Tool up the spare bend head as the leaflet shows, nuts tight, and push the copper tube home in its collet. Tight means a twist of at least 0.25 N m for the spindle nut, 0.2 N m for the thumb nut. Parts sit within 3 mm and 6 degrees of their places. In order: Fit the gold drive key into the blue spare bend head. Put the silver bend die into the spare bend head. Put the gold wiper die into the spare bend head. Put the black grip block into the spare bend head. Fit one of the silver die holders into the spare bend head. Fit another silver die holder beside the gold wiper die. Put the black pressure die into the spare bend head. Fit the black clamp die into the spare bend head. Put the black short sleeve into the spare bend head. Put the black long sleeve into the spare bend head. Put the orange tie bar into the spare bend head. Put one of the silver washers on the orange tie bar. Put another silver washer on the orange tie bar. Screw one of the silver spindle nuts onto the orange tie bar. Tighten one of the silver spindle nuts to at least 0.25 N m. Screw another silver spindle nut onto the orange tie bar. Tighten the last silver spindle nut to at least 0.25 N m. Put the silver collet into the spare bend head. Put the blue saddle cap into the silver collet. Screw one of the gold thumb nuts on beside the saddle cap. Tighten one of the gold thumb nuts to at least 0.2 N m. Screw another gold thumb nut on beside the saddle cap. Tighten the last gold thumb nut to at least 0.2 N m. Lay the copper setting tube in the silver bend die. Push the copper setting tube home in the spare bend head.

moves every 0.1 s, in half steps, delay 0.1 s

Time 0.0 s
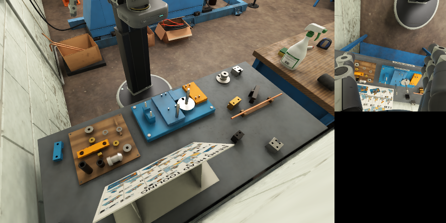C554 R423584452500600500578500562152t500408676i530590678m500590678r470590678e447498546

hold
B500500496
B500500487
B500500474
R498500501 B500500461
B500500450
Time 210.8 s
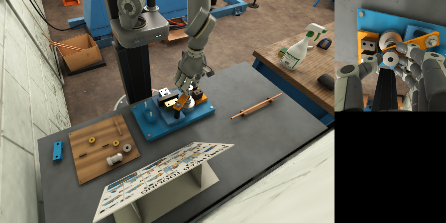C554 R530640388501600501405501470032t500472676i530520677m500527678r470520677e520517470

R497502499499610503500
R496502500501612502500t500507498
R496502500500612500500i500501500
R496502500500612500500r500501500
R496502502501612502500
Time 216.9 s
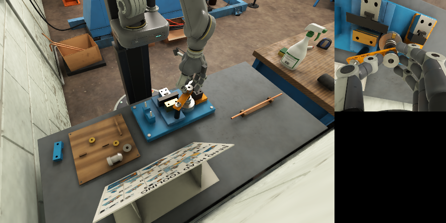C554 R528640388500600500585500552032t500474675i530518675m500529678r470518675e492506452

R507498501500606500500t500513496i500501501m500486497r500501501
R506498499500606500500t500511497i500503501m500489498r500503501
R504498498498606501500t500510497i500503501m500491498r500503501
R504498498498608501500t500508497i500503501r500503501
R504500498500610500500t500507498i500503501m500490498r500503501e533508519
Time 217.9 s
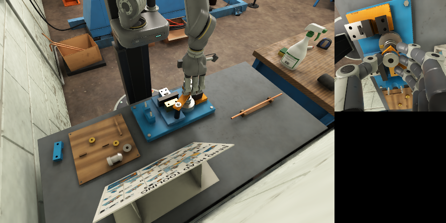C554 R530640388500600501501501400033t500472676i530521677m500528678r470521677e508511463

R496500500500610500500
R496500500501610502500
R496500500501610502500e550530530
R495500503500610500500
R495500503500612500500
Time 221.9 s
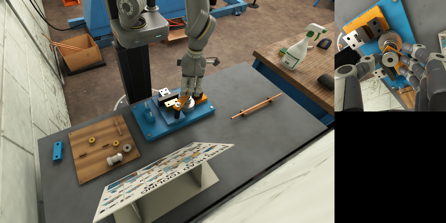C554 R530640388500600500529500404043t500466676i530532678m500532678r470532678e504509460

R500500500502390499500
R501500502500392500500
R500500500500392500500
R499500503500392500500
R500500500500394500500
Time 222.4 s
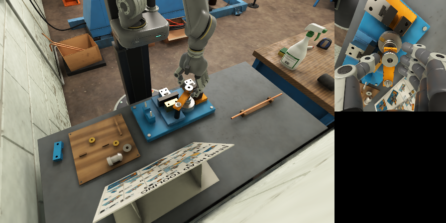C554 R529641388500600500598500479043t500466676i530532678m500532678r470532678e496507455

R500498500500394500500e482496487
R498498501500394500500
R498500501500396500500
R498500501500404500500
R500500500500422500500
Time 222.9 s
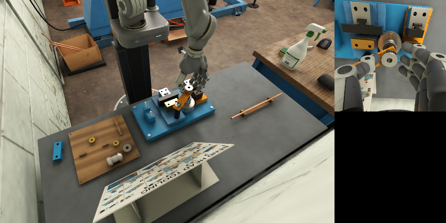C554 R529640388500600500570500571043t500466676i530532678m500532678r470532678e490506451

R500500500500448500500
R500500500500474500500
hold
hold
R500500500500504500500t500503500i500498500m500497500r500499501
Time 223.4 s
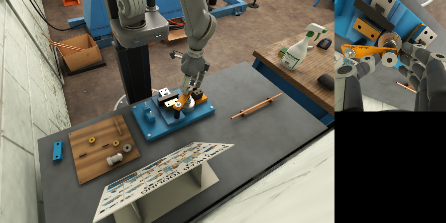C554 R529640388500600499550500587043t500466676i530532678m500532678r470532678e489506450

Rt500506500i500495500m500494500r500496501
R500500500500504500500i500495500r500495500
R501500502500506500500t500501500i500495500m500494500r500494500
R501500502500512500500t500505498i500498499m500498499r500498499
R501500502500520500500t500514495i500495498m500494498r500495498
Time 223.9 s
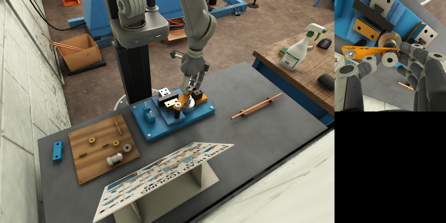C554 R529640388500600499556501583035t500469676i530526678m500527679r470527678e489506450

R500500500502536499500t500522492i500492497m500491496r500492497
R501500502502558499500m500490497r500492498e516502509
R502500504500580500500i500495499m500488497
R505498504501596502500t500516495m500486497
R505498502501606502500t500515495m500487497
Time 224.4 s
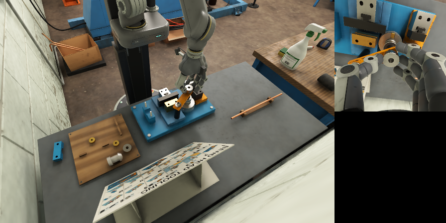C554 R529641388500600500594500535032t500473675i530518675m500528678r470518675e493506452

R504498500500610500500t500513496i500501501m500488497r500501501
R504498500498610501500t500512497i500502501r500502501
R504498500498610501500t500511497i500502501m500489498r500502501e532508522
R504498498500608500500t500510497i500502500m500490497r500502500
R504500498500610500500t500509497i500502500r500502500
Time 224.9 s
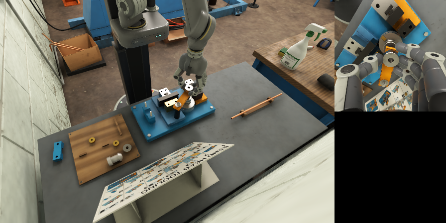C554 R529641388500600501583500444032t500473676i530519676m500528678r470520676e500508457

R503500496500610500500t500508498i500502501m500491498r500502501
R501498497501610502500m500492498
R501500497499610503500m500491498r500501500e538516525
R501500497498610501500t500510498i500499500m500490498r500499500
R499500498500608500500
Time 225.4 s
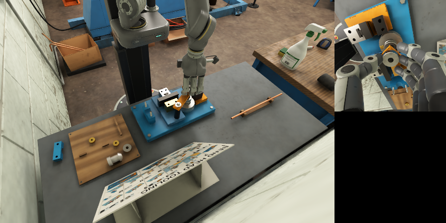C554 R530641388500600501491501400032t500472676i530522677m500528678r470522677e509511463

R498500496500608500500t500509498e545522526
R498500496498608501500t500507498i500501500m500492498r500501500
R497500499498610501500t500506498m500494498r500502500
R497500499500610500500t500504498i500502500
R497502499501608502500t500504499m500494499r500502501e555542527
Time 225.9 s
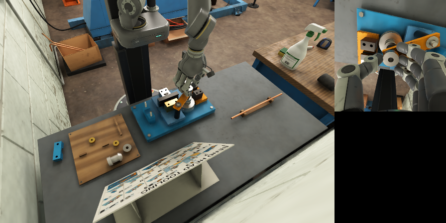C554 R530641388501600500405501469033t500472676i530522677m500528678r470523677e521518471

R497502499501608502500t500505498m500493498r500501500
R498500501500608500500t500508498i500499500r500499500
R498500501500608500500t500509497m500492498
R498500501501610502500t500510497
R498500501501610502500
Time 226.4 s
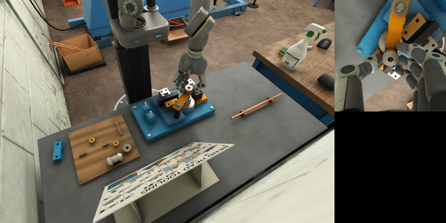C554 R530641387501600500420500560032t500472676i530522677m500527678r470522677e536532478

R496502502500608500500
R496502502500608500500t500509498e546574519
R497500504501606502500t500508498
R499500503501588502500m500493498
R499502503502564499500
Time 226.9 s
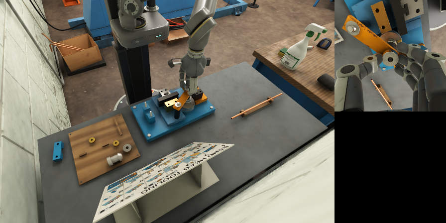C554 R529641387500600499516501599032t500471676i530522677m500527678r470522677e548551483

R499502503502534499500
Rt500508498i500501500
R499500503500500500500r500501500
hold
Rt500506498m500495499
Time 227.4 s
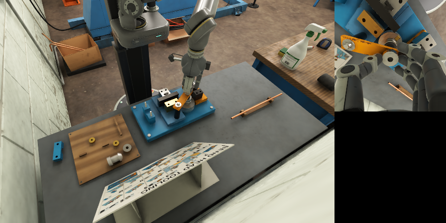C554 R529641387500600499532501595032t500471676i530522677m500527678r470522677e549554483

R499500503503486501500t500502500m500498500r500499500
R498500505503466501500t500499500m500501500r500499500
R497502504500434500500t500498500i500502500m500502500r500502500
R497502504500404500500t500497500i500504500m500503500r500504500
R499500503500390500500t500497500i500505500m500504500r500505500
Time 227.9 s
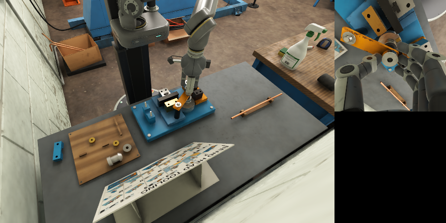C554 R529641387500600500496500600037t500468677i530524677m500529679r470523677e545545482

R497500504500388500500t500496499i500506500r500507500
R496500502500388500500i500505501
R500498500500390500500t500499499i500504501r500504501
R499498498500390500500r500502501
R499500498500390500500t500501500
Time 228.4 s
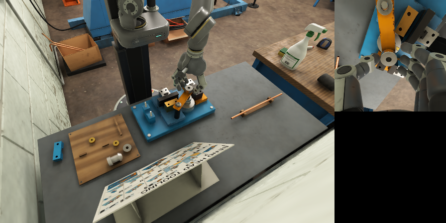C554 R529641388500600500410500543044t500465676i530531678m500532679r470531678e531527476

R500500500500392500500i500501500r500501500
R502498499500392500500
R500498500502390499500
R500500500502392499500
R499500498499392498500e457474475
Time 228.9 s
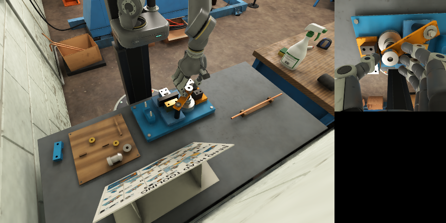C554 R530641388500600501425500433043t500466676i530532678m500532679r470532678e516515467

R500498500499390498500
R500500500500390500500
R499500498500392500500
R500500500502392499500
R501498502502392499500
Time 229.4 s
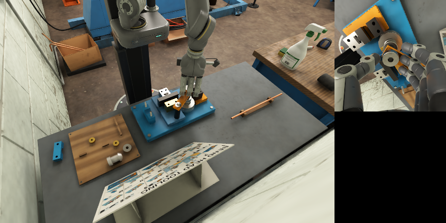C554 R529641388500600500512500401043t500466676i530532678m500532679r470532678e505509460

R500498500500392500500e473492483
R500500500500392500500
R501500502500390500500
R500500500500392500500
R500500500500394500500
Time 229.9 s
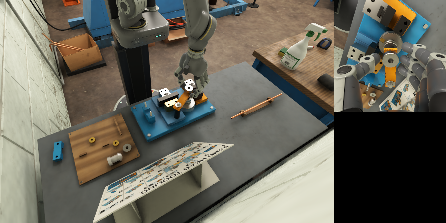C554 R529641388499600500593501463043t500466676i530532678m500532679r470532678e497507455

R500500500502394499500
R500500500502396499500e483496489
R498498501500398500500
R499500503500396500500
R498500501500396500500
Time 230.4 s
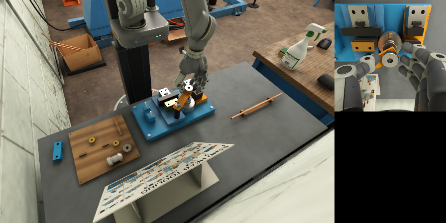C554 R529641388500600500573500568043t500466676i530532678m500532679r470532678e491506451

R500500500500396500500
R500500500500396500500
R498500501502408499500
R498500501502428499500
R500500500500456500500
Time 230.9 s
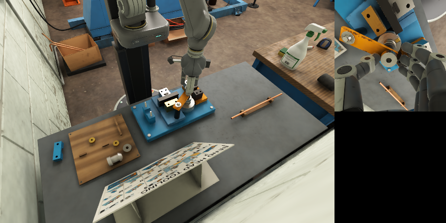C554 R529641388500600500498500600043t500466676i530532678m500532679r470532678e486506448

R500500500500482500500
hold
hold
hold
R500500500499502498500t500509500i500492500m500490499r500492500
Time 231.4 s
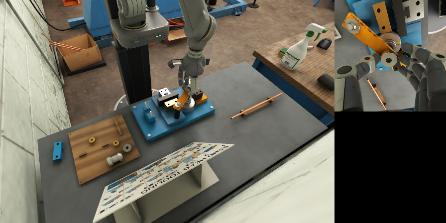C554 R529641388500600500484500599043t500466676i530532678m500532679r470532678e485506447

R500500500499504498500t500512500i500488500m500487499r500488500
R500498500500504500500t500505500i500489500r500488500
R501500502500506500500t500506497i500500499m500500499r500500499
R499500503500512500500t500516494i500499498m500494497r500499498e510500506
R499500503500520500500t500526489i500494496m500489495r500495496
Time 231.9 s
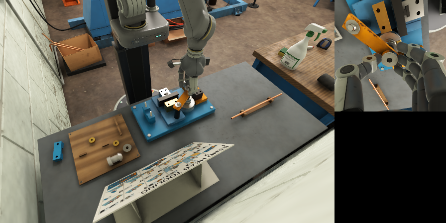C554 R529641388501600500489500599033t500469676i530523678m500526678r470522678e486506448

R501500502500538500500r500493497
R500498504500558500500t500526490i500492498m500484495r500492498
R501498506500580500500t500524491m500482495
R501498506500600500500m500481495
R502498508500608500500
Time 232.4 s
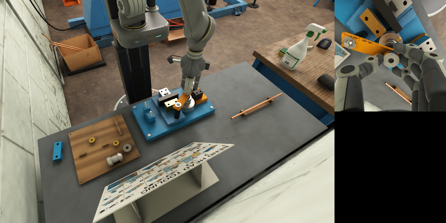C554 R529641387500600500542500591030t500474675i530514674m500528678r470514674e489506450

R503498505500608500500m500480494
R505498504500608500500t500522491
R505498504500608500500m500479494e526504520
R506498503500608500500
R505498502501610502500t500523491i500498500m500477494r500498500
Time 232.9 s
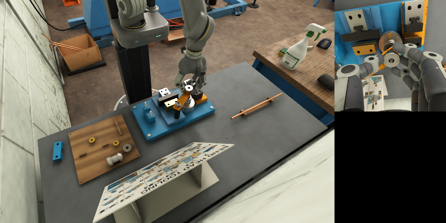C554 R528641388501600500600499510030t500475675i530513674m500529678r470513674e495507454

R504498500501610502500
R506498499500608500500
R505498497498608501500e532508522
R503498496501608502500
R503498496501608502500
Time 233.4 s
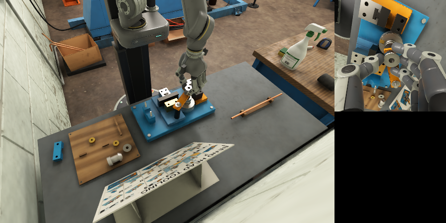C554 R529641389500600500549500413030t500475675i530511674m500529679r470511674e502508459

R502498495500608500500e537514523
R500498496500608500500
R497498495501608502500
R497498495501610502500t500521492m500477493
R495498496500610500500
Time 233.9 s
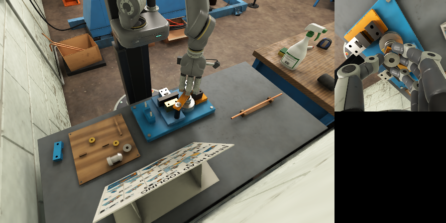C554 R530641388500600500450500413030t500475675i530511674m500529679r470511674e512513465

R494500497500610500500e548530527
R492498497502608499500
R493498499502608499500
R491500500500610500500
R492500502501610502500t500521492i500501500m500478493r500501500e557550531
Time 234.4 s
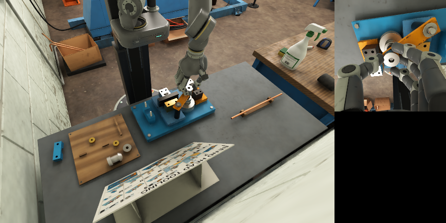C554 R531641387501600500400501500031t500474676i530511674m500528679r470511674e525522473

R492500502501608502500t500521492m500479493e556554529
R491498500500602500500e549552524
R489500497500590500500m500479493
R491500500500556500500
hold
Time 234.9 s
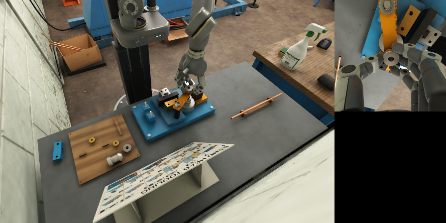C554 R531641387501600500430501571030t500474676i530512674m500528679r470512674e537534479

R488500499500506500500
R497498499500500500500
hold
R496500500
hold
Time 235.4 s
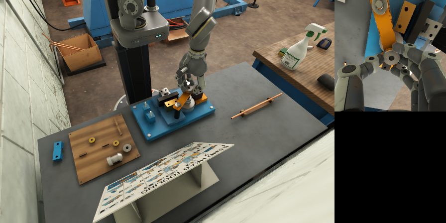C554 R531641387501600500431501573030t500475676i530512674m500528679r470512674e537534479

hold
R496498500500520500500
R496498500500536500500
R496500500500542500500
R496498500500540500500
R495498503501528502500
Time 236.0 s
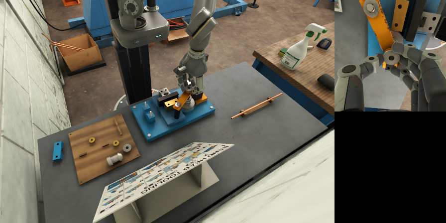C554 R531641387501600500450501587030t500475676i530511674m500528679r470512674e541539480

hold
hold
R498498501500500500500
hold
Rt500519493m500477493
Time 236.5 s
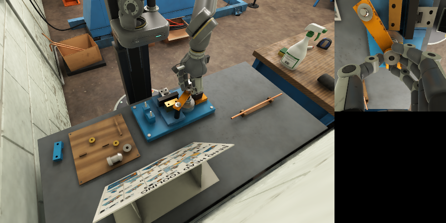C554 R531641387500600500455500589030t500475676i530511674m500529679r470512674e541539480

hold
R498500501500500500500
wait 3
Rt500518493m500479493
R497498504500506500500t500509497m500489497
R496498505498510501500t500499500m500500501
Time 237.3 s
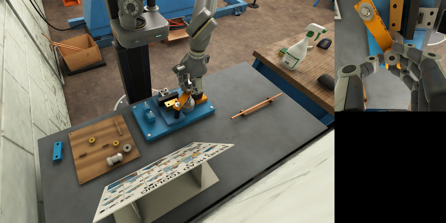C554 R531641387501600500454500589030t500475676i530511674m500529679r470512674e541539480

Rt500498500i500502500m500502500r500502500
R496496505500500500500t500498500i500504500m500503500r500503500
R496486502500492500500t500498499i500505500m500504499r500505500
R497470499500482500500t500494499i500514502m500508499r500514502
R499458498500468500500t500491499i500517503m500505499r500516503
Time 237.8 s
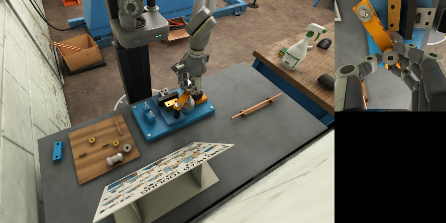C554 R530639387500600499453501588039t500470676i530516674m500533679r470516674e539537481

R495454496500456500500t500493500i500515503m500501500r500514503
R490458489500448500500t500497500i500509502r500509502
R484466486500440500500i500505501r500505501
R476478481500438500500i500503501m500499500
R472488476500438500500
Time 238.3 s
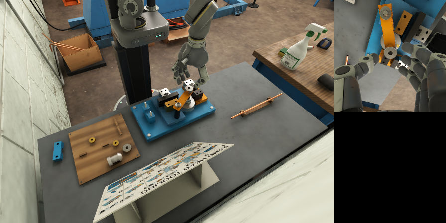C554 R527628384501600500414501551048t500463676i530533678m500535678r470533678e528523477

R467500472501436502500r500501500
R465510469500436500500
R463516468500438500500
R461516469498436501500
R464516470498436501500
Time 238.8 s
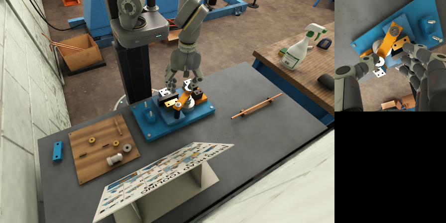C554 R517630376500600500400500490048t500463676i530534678m500535678r470534678e517516464

R464516470500438500500
R463516468500438500500
R463518468500436500500
R464518470499436498500
R464516471499436498500
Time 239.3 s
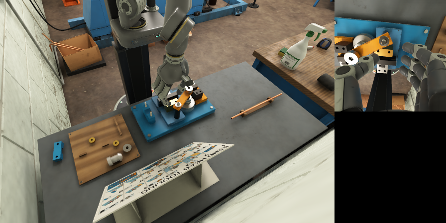C554 R508635369500600501421500439048t500463676i530534678m500535678r470534678e508514452

R466516470498436501500
R465516469498438501500
R466516470500438500500e476506463
R463516472500436500500e477506465
R464518471500436500500
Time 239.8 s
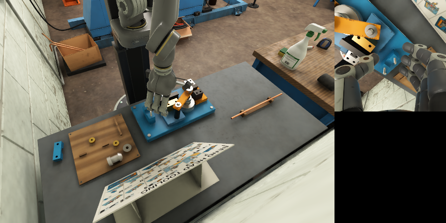C554 R498640361500600501472500404048t500463676i530534678m500535678r470534678e500515441

R465518469500436500500
R464516470500436500500
R464516470499438498500
R462516470499438498500
R464516470498436501500
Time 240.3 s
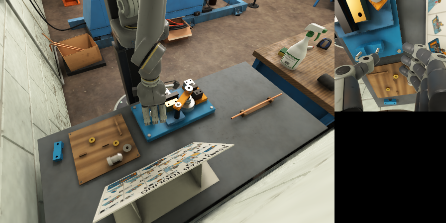C554 R488645352500600501533501406048t500463676i530534678m500535678r470534678e491517430

R463518468498436501500
R463518468500436500500
R460518467500436500500
R459520465499436498500
R459522465499438498500e466520466
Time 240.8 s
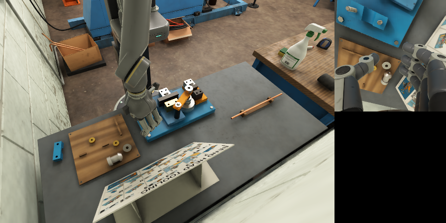C554 R477650343499600500582501443048t500463676i530534678m500535678r470534678e481522420

R456522464498438501500
R455522463498438501500
R454522461500440500500
R458522463500448500500
R466522470497458499500
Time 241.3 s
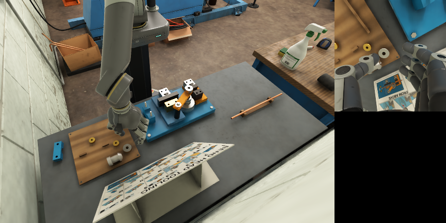C554 R463657331499600500600501504048t500463676i530534678m500535678r470534678e470529410

R480524483497468499500
R490526494498478501500
R497518499500488500500
hold
R500498500
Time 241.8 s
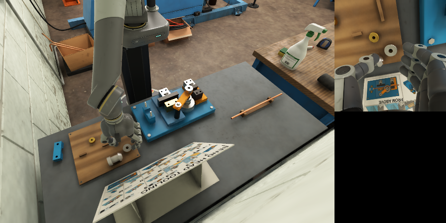C554 R460662329500600500597500522048t500463676i530534678m500535678r470534678e466533407

hold
hold
hold
R500514500
R502530499
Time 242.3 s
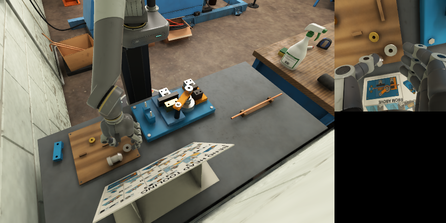C554 R460662329500600500598500522048t500463676i530534678m500535678r470534678e466533407

R504540498
R504540498
R502534499
R500530500
R500522500
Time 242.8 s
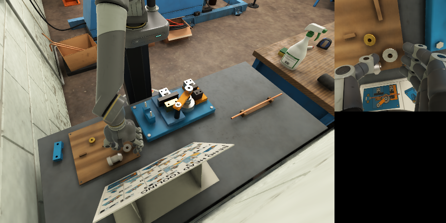C554 R461672329500600500598500522048t500463676i530534678m500535678r470534678e466539403

R500516500
R500508500
R500502500
hold
hold
Rt500508500i500492500m500491499r500492500
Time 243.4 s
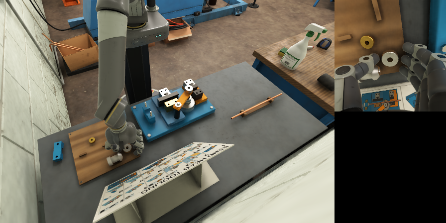C554 R461675329500600500598500522048t500464676i530534678m500535678r470534678e466540402

Rt500502500i500499500m500498499r500499500
Rt500510498i500494499m500494499r500495500
R500500500500498500500t500504500i500495500m500496500r500496500
Ri500495500
R501496502t500497501i500496500m500501500r500496500
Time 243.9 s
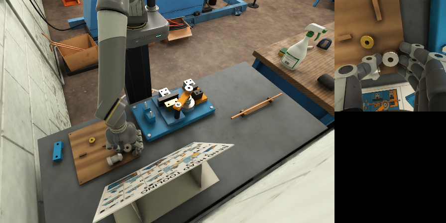C554 R461675329500600500597500523035t500470675i530527678m500528678r470527678e466540402

R503482501t500504500i500499500m500498500r500499500
R506466503t500514495i500494498m500493498r500494498
R525454516500496500500t500525491i500489496m500487496r500489496
R544448531501494502500t500523491i500487496m500487496r500488496e529456537
R497502499500500500500t500493504i500503502m500502502r500503502e499502498
